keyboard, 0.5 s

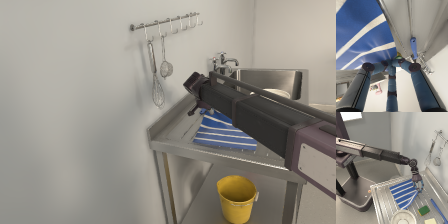R 151 451 962, 33 72 61, -12 -60 79, 2, tips 0 -8 146, 8 5 146, -8 5 146. Camera 1428, -5 42 91, 99 12 0

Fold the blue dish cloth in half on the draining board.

> a24 r27 s35 i12 e8 j5 z6
